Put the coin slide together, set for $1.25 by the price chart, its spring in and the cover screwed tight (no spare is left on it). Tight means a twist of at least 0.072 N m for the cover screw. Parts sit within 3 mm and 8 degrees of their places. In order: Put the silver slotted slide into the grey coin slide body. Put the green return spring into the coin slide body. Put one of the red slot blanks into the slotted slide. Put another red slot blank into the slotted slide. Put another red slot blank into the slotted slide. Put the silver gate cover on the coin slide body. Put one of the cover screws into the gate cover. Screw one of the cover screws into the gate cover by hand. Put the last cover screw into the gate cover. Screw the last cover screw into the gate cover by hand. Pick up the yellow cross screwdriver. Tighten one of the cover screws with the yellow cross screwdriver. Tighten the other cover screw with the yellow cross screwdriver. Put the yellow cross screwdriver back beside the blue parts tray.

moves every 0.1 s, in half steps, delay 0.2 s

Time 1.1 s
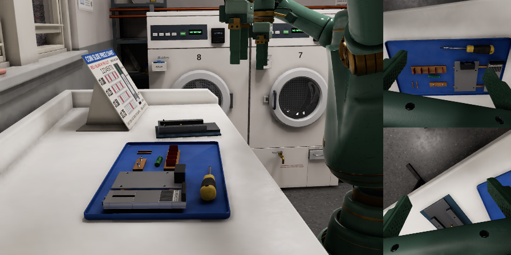C514 R551532551501600500474501404110e567480621 L525521481499600501474501403110e565468419

hold
B501503504
B505509514
R499500497 L499500497 B510518527
B514528541
B517536553
B519542562
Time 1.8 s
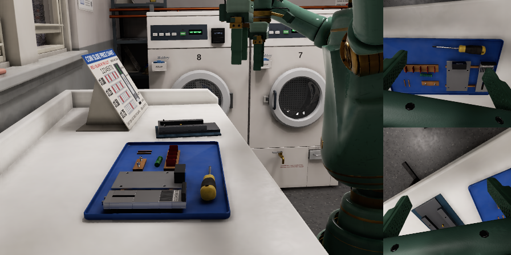C514 R547532545501600500478500403110e561480616 L524521475499600501478500402110e567468413

B521547569
B523550573
B523551574
B522549571
B520545566
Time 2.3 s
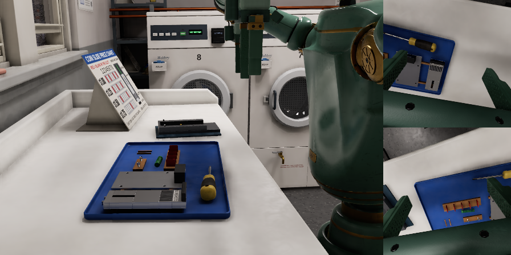C514 R528532500501600501503501400110e528480577 L524522426499600501503501400110e579468382

B518539558
B515532547
B512523533
B507513519
hold
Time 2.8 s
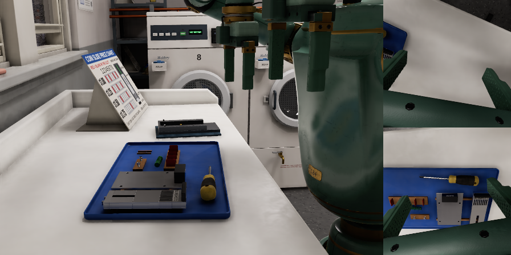C514 R523532462501600501522501402110e505480533 L533522389499600501522501403110e598468354

hold
hold
hold
hold
hold
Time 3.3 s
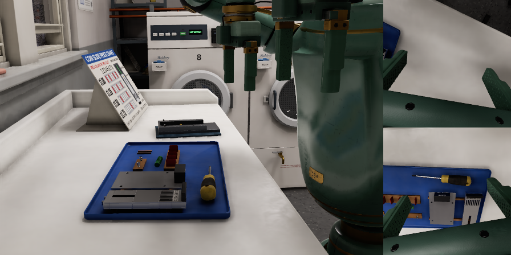C514 R523532457501600501525501403110e502480526 L535521384499600501526501403110e601468350

hold
R493504496500514500500
R483510489500528500500
R479514489500534500500
R479514489500536500500
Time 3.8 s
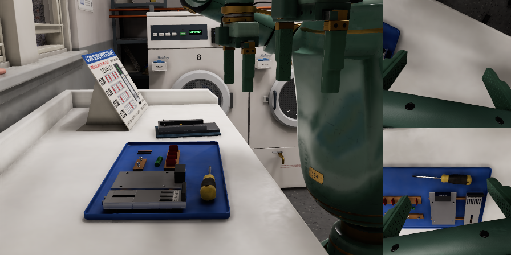C514 R522533456501600501519501402110e502481526 L535521384499600501526501403110e601468350

R479514489500536500500
R477512488499534502500
R479512489499534502500
R480512487500534500500
R480514487500534500500
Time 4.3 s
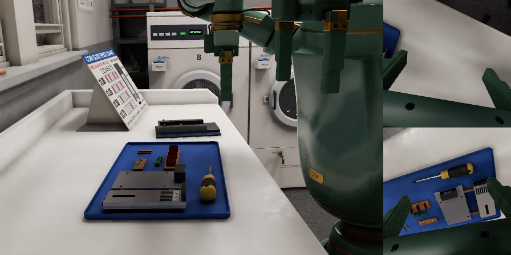C514 R515536453501600500487501401110e501483524 L535521384499600501526501403110e601468350

R477512488499536502500
R479512489499536502500
R479512489500534500500
R480514487500534500500
R478512486500534500500
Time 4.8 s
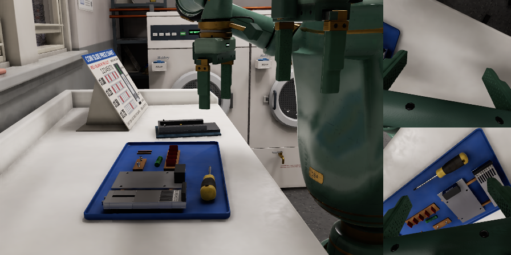C514 R510540450501600500456501410110e500486522 L535521384499600501526501403110e601468350

R479512489499534502500
R479512489499534502500
R479514489500534500500
R480514487500534500500
R480512487499536502500
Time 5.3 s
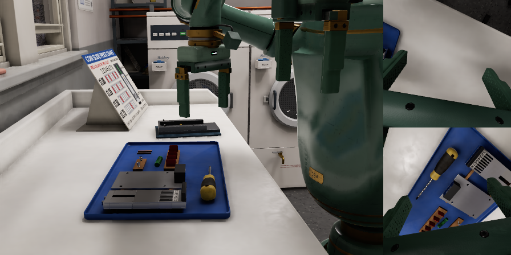C514 R504543447501600500431501428110e499489519 L535521384499600500526501403110e601468350

R479512489499536502500
R479512489500534500500
R479512489500534500500
R479512489500534500500
R479514489499534502500
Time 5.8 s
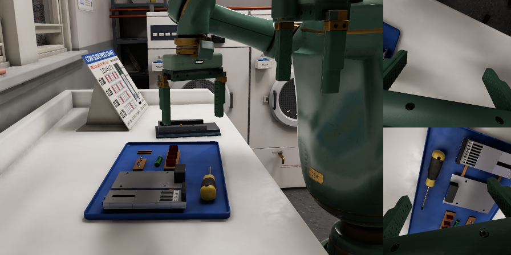C514 R498547443501600499412501453110e499492516 L535521384499600500526501403110e601468350

R479512489499534502500
R479512489500534500500
R480512487500534500500
R482512488499532502500e498522489
R488506492499522502500e498514492
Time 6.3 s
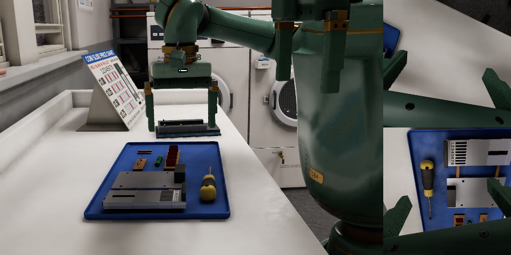C514 R492551441501600499401501483110e498495513 L535521384499600501526501403110e601468350

hold
hold
hold
hold
hold
R498504499500514500474
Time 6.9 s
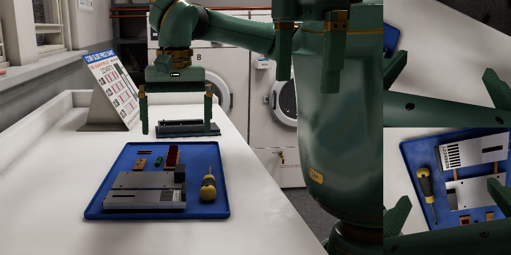C514 R490552439500600499400500496110e498498511 L535521384499600501526501403110e601469350

R494510498500528500500
R493512496500534500500
R492510495500534500500
R493510496500534500500
R492512497500534500500
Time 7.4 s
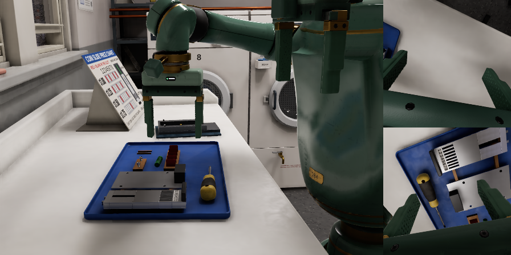C514 R489554438500600499401500515084e498499510 L535521384499600501526501403110e601469350

R492512497500534500500
R493510496500536500500
R494510494499534502500
R494510494499534502500
R493512496500534500500
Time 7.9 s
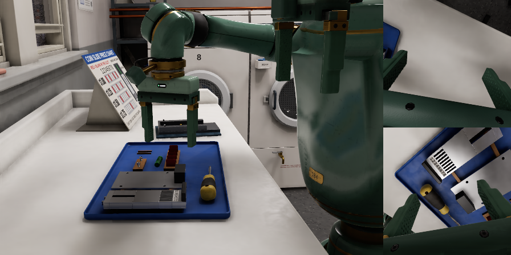C514 R487557437500600499411501545084e498502509 L535521384499600501526501403110e601469350

R493512496500534500500
R493510496500534500500
R493510496500534500500
R492510497500534500500
R492512497500534500500
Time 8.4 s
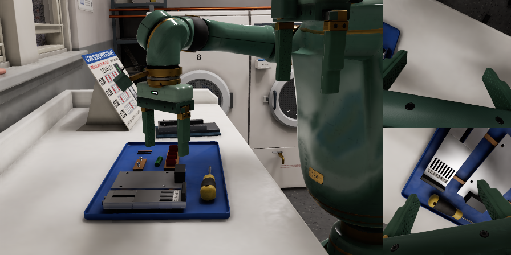C514 R485560436500600499429501570084e498505507 L535521384499600501526501403110e601469350

R493512496499534502500
R494512494499534502500
R493510496500534500500
R493510496500536500500
R493510496500536500500
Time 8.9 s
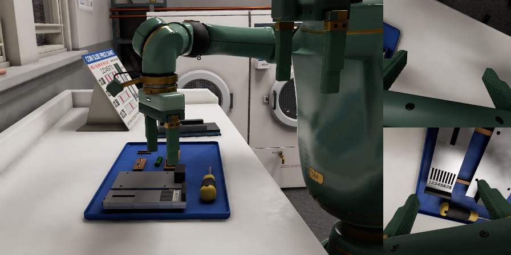C514 R483563435499600499454501589084e498508505 L535521384499600501526501403110e601469350

R493510496500534500500e502518494
R492510497500534500500
R493512496500534500500
R493512496500534500500
R493510496500532500500
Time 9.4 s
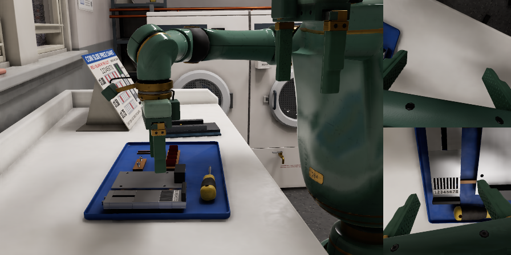C514 R481566434499600499484501599084e498512504 L535521384499600501526501403110e601469350

R494506498501520503500
R498502499
R502498501500500500500
R502498501
R502502501500500500488
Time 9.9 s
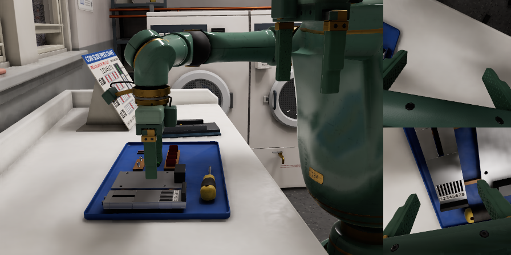C514 R480568433498600500502500600084e499514502 L535521384499600501526501403110e601469350

R510520499
R519538500500498500500
R523548501498496499500
R522548502
R513542501
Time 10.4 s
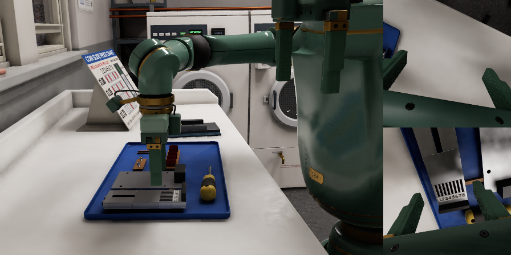C514 R482573433499600500502500600072e499517502 L535521384499600501526501403110e601469350

R507534500
R503528499
R502526501
R500516500
hold
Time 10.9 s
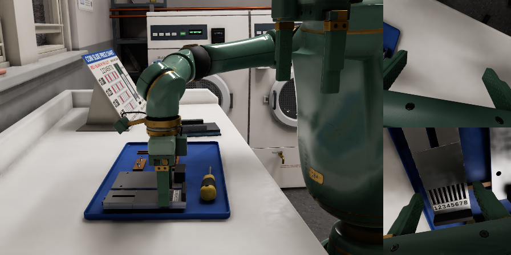C514 R485583433499600499501501600072e499523503 L535521384499600501526501403110e601469350

hold
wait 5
R502498501500500500460
R502498501500500500460
R500498500500500500460
R500498500500500500490
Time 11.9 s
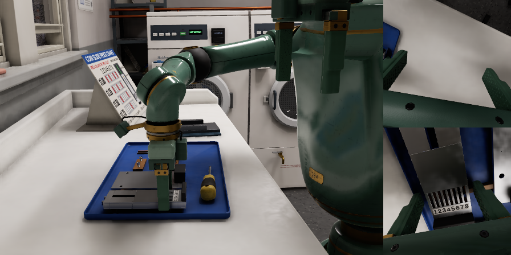C514 R485585433499600499501501600063e499525503 L535521384499600501526501403110e601469350

R500498500500500500490
R502498501500500500490
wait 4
R500484500
R502468501
R503452507
R504444512
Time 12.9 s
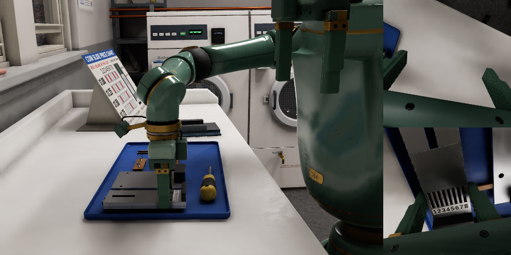C514 R485584433500600499501501600058e499524503 L535522384499600501526501403110e601469350

R505440518
R504446517
R504466512
R502486504
hold
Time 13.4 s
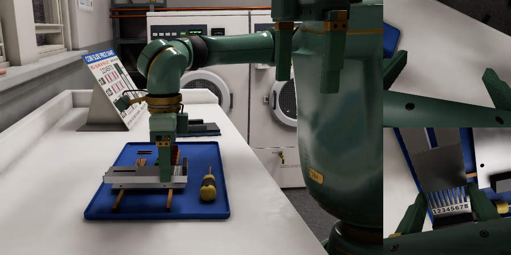C514 R486571436499600499501501600058e497516507 L535521384499600501526501403110e601469350

R500496500
R502496508
R509496541501498503500e490508546
R517496580e482510583
R520496601500496500500e483506603
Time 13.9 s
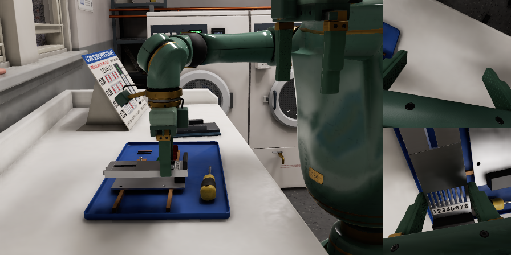C514 R486570437500600499501501600058e497515508 L535522384499600501526501403110e601469350

R524498603e491502603
R523498601500496500500
R523498601
R522498602
R525498602503496499500
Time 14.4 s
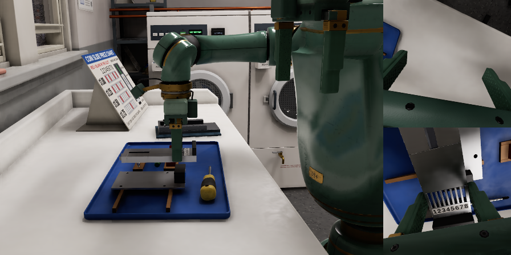C514 R491570460499600499498501600058e494517532 L535521384499600501526501403110e601468350

R525498602
R522498602
R520498601500498500500
R520498601500496500500
R523496601
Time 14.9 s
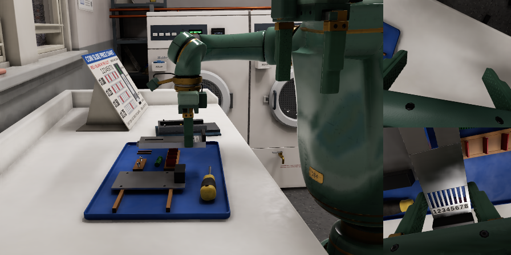C514 R496570486499600499496501600058e499517558 L535522384499600501526501403110e601468350

R523496601503496499500
R522496602
R520498601500496500500
R520498601
R522498602502498501500
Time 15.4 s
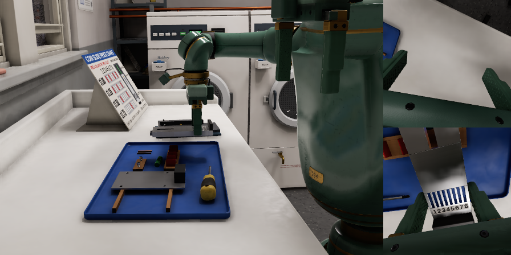C514 R502570512499600499493501600058e515516583 L535521384499600501526501403110e601468350

R522496602502498501500
R523496601502496501500
R522498602
R522500602502496501500
R520498601
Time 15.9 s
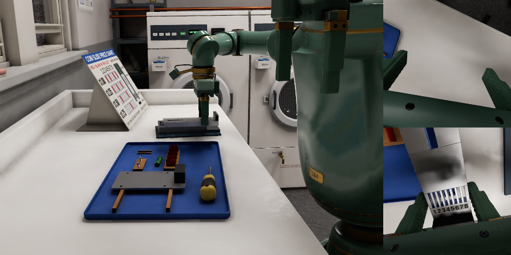C514 R507570538499600499490501599058e541515602 L535521384499600501526501403110e601468350

R519498596e600500515
R512496563e562504507
R506496523500498500500
R501496503
hold
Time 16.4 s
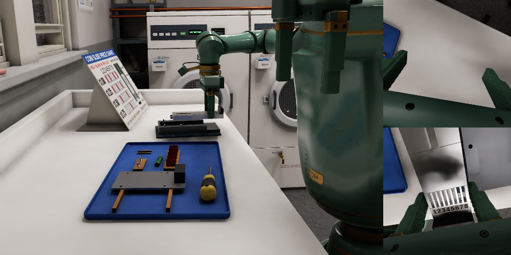C514 R512571561499600499488501599058e567515608 L535522384499600501526501403110e601469350

hold
hold
R502506534
R502516570
R505522589502502501500
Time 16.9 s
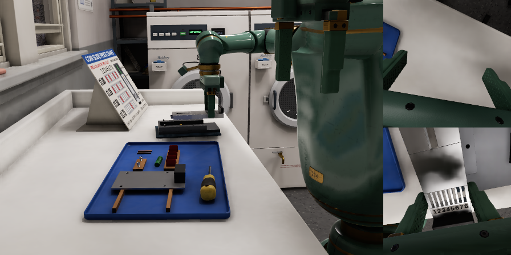C514 R512571562499600499487501599058e567515608 L535521384499600501526501403110e601468350

R504520583
R503516559e528502497
R502514530
R500512514
R500510512
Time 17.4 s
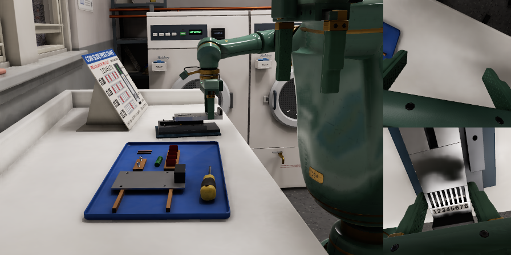C514 R513577581499600500488500599058e578513608 L535522384499600501526501403110e601468350

R502506508
hold
hold
hold
hold
R499498497499500502500
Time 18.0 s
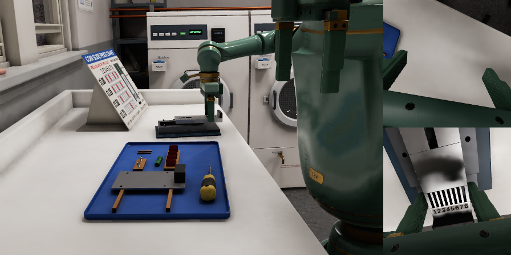C514 R513579583499600500488500599058e579514608 L535521384499600501526501403110e601469350

hold
R501500498499502502500
hold
R500500500
R500500500
R500504500
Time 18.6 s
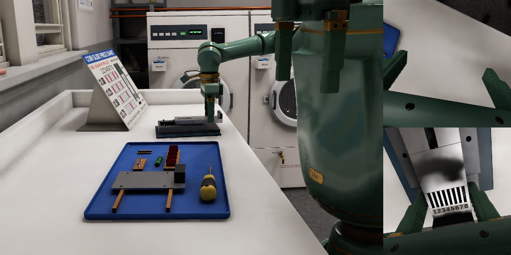C514 R513580583499600499489501599058e580514608 L535521384499600500526501403110e601469350

R500504500
R502506501
R500504500
R500502500
hold
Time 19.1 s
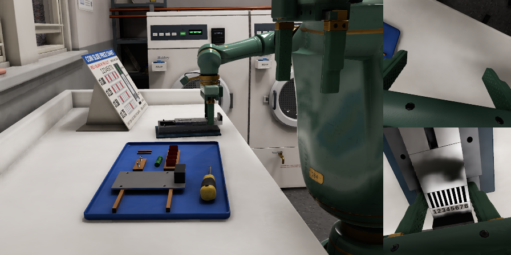C514 R513581583499600499488501599058e579514608 L535521384499600501526501403110e601469350

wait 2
R503498499
R503502499
R500504500
R500502500
R503500499
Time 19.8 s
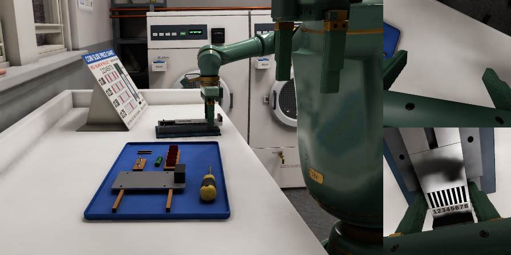C514 R513583583499600499489501599058e579514608 L535521384499600501526501403110e601469350

R504498500
R506496502
R506496502
hold
hold
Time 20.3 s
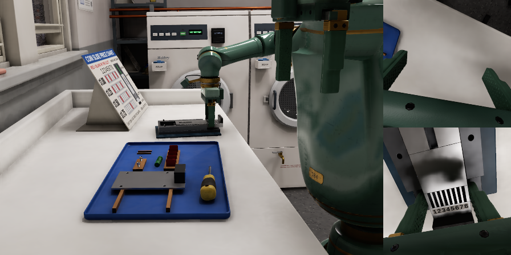C514 R513583583499600499488501599058e580514608 L535521384499600501526501403110e601469350

R504498500
hold
R506498499
hold
hold
R504498500499500497516
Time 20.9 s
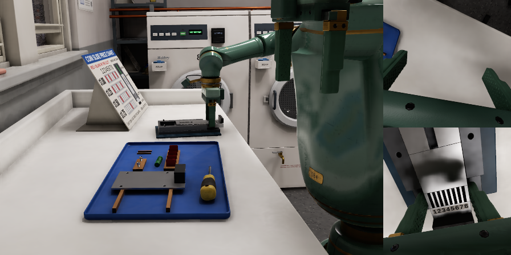C514 R514584583498600499489501599058e580514608 L535521384499600500526501403110e601469350

hold
R503498499
R498496499
R496480500
R497460501
R500450500e507498500
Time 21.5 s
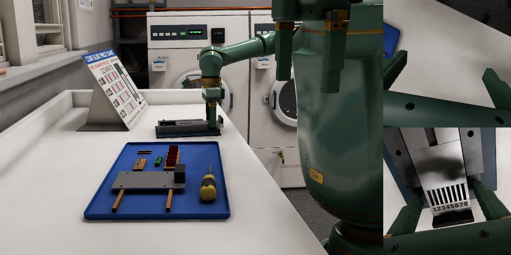C514 R514583583499600499489501599074e580514608 L535521384499600501526501403110e601469350

R498452499
R498470499
hold
hold
hold
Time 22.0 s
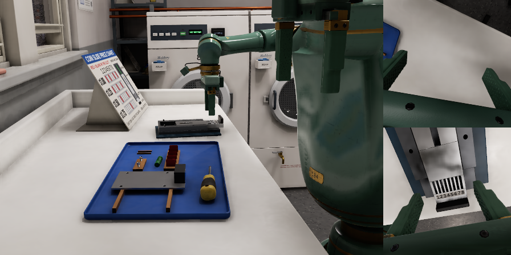C514 R513573583499600499489501599074e581513608 L535521384499600500526501403110e601468350

R486498467500486500460
R471498434500472500460
R463498417500466500475
R465498418500466500500
R465496421499466502500
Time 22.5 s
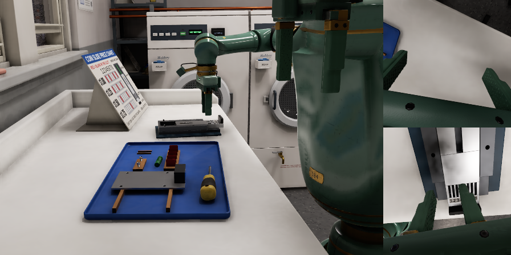C514 R509573574499600499476501597030e575513608 L535521384499600500526501403110e601468350

R464496420499464502500
R465498418500466500500
R465498418500466500500
R467498419499466502500
R467498419497466501500
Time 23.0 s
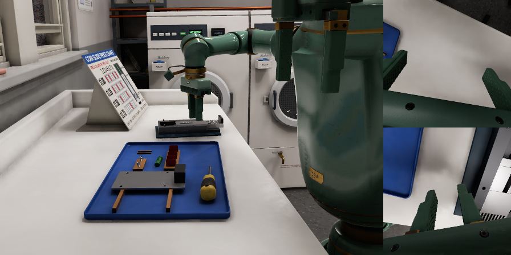C514 R500572553500600499447500585030e552514606 L535521384499600500526501403110e601468350

R468498417498466499500e414504456
R467498419500466500500e417500451
R469500426499466502500
R472506429499466502500
R472510432499466502500
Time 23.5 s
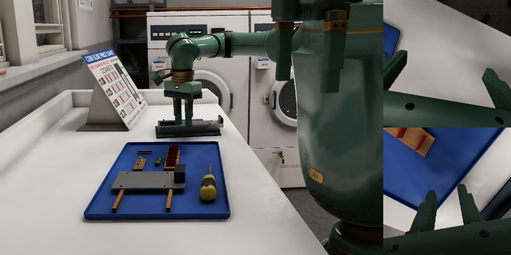C514 R491572532500600499424501565030e529516595 L535521384499600500526501403110e601468350

R471510434500464500500
R471510434500464500500
R472508432499466502500
R472508432499466502500
R472508432499466502500
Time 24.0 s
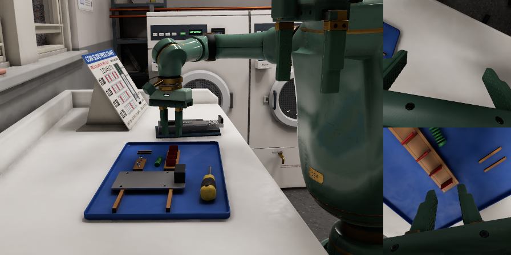C514 R483575514501600499407501538030e513518581 L535521384499600500526501403110e601468350

R472510432499466502500
R474510438499468502500
R484506461498480499500
R495500485
R500498500
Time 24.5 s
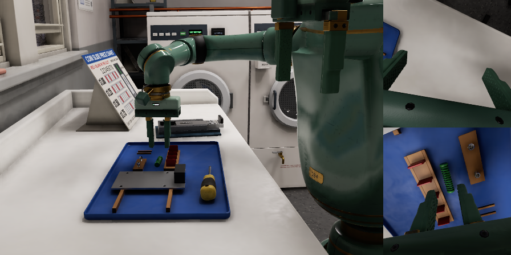C514 R475577497501600499400501509030e502518565 L535521384499600500526501403110e601468350

R502498501499500502500
hold
hold
R501506503500500500487
R500512504
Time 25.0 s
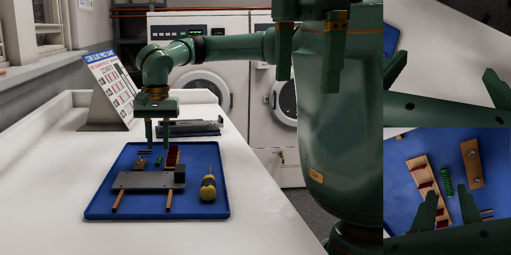C514 R475577496501600498400501508030e502518564 L535521384499600501526501403110e601468350

R500514507502500501500
R501514506
R502520504
R501524503
R499526502
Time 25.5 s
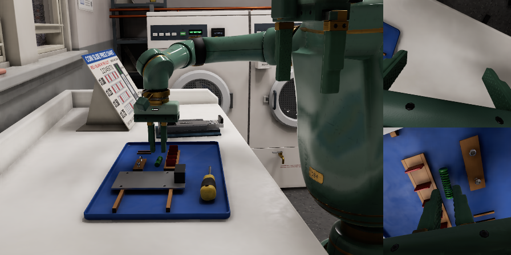C514 R475581497500600499400501508017e502520564 L535521384499600501526501403110e601468350

R500524500
R503514499
R503504499
hold
hold
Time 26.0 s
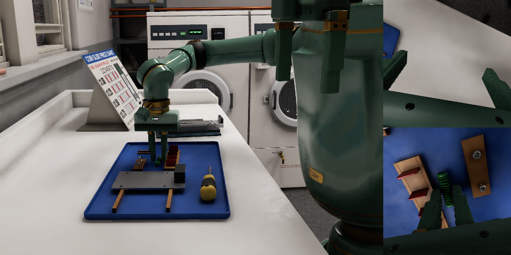C514 R475586498501600499400501508017e502523564 L535521384499600501526501403110e601468350

R497500501
R496502500
R497504501
hold
R500502500
R500502500
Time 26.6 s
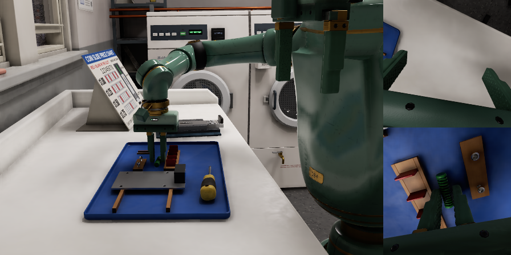C514 R475587498500600499400501508017e502523564 L535521384499600501526501403110e601468350

R500502500
hold
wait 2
R503500499500500500496
hold
hold
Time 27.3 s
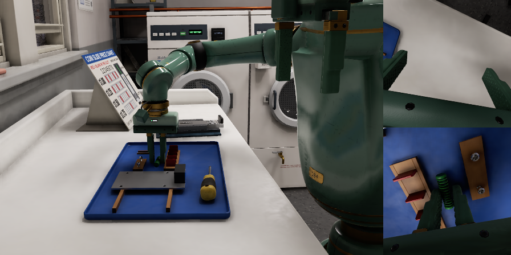C514 R475587498500600499400501508017e502523564 L535521384499600501526501403110e601468350

R500498500500500500496
hold
R500498500500500500496
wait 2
R500482500
R499464502
R499450509
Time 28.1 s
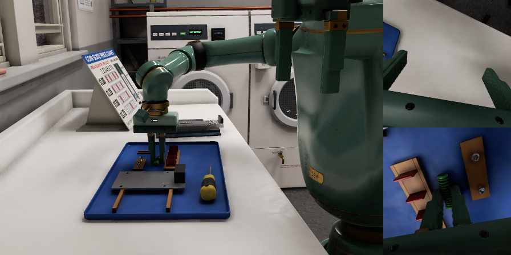C514 R475587497501600499400501508013e502523564 L535521384499600501526501403110e601468350

R502448516
R502464511
hold
hold
hold
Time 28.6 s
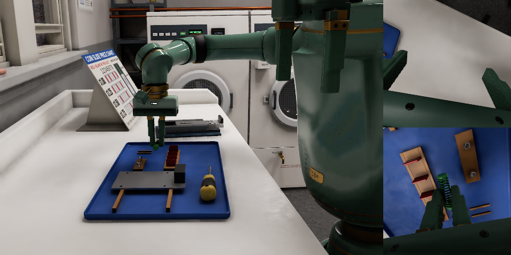C514 R475577500500600499400500508013e503518566 L535521384499600501526501403110e601468350

R500498529500516500500
R504496557500532500500
R506496573500538500500
R506498573500538500500
R505498570500538500500
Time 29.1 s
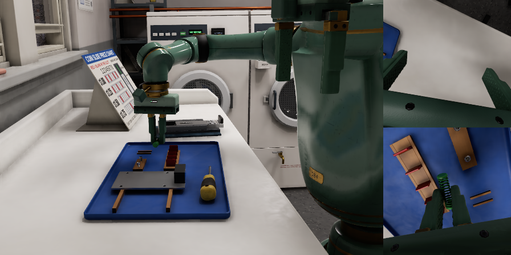C514 R475576507500600499402501522013e505518570 L535521384499600501526501403110e601468350

R505498570500538500500
R504498572500538500500
R504496572500536500500
R505496570503536499500
R505498570503538499500
